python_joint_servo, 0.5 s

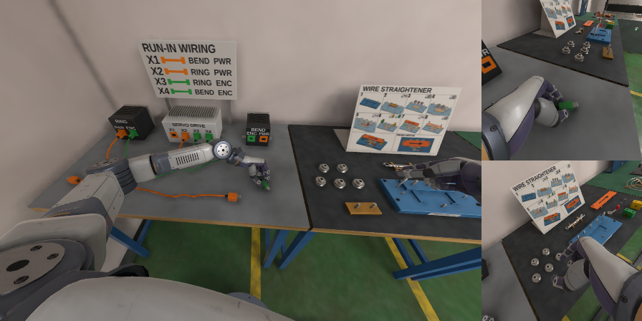R joints 40 81 -27 129 64 -68 109, 514 -307 221, 36 60 -71, 70 -68 -21, 23, tips 15 20 124, 15 73 125, 6 43 74, -10 40 66, -22 39 60. L joints 56 43 -71 95 95 -43 12, 524 51 17, -36 -50 -79, -82 58 0, 3, tips 15 -35 123, 16 -61 124, 7 -45 62, -10 -43 56, -22 -41 51. Torso joints 687. Base. Head 17 46. Camera 127 24 540, 67 21 -72, 29 -96 0
right.servo_j([0.701, 1.413, -0.478, 2.245, 1.118, -1.194, 1.905])
right.gripper.move(0.023)
right.move_thumb(0.015, 0.020, 0.124)
right.move_index(0.015, 0.073, 0.125)
right.move_middle(0.006, 0.043, 0.074)
right.move_ring(-0.010, 0.040, 0.066)
right.move_little(-0.022, 0.039, 0.060)
left.servo_j([0.972, 0.759, -1.232, 1.665, 1.665, -0.754, 0.217])
left.gripper.move(0.003)
left.move_thumb(0.015, -0.035, 0.123)
left.move_index(0.016, -0.061, 0.124)
left.move_middle(0.007, -0.045, 0.062)
left.move_ring(-0.010, -0.043, 0.056)
left.move_little(-0.022, -0.041, 0.051)
torso.move(0.687)
base.move(0.000, 0.000, 0.000)
head.move(0.299, 0.799)

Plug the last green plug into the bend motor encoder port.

right.servo_j([0.701, 1.413, -0.478, 2.246, 1.117, -1.193, 1.905])
left.servo_j([1.010, 0.783, -1.224, 1.710, 1.616, -0.756, 0.340])
left.gripper.move(0.000)
left.move_thumb(0.020, -0.067, 0.106)
left.move_index(0.022, -0.029, 0.108)
left.move_ring(-0.010, -0.043, 0.055)
left.move_little(-0.021, -0.041, 0.051)
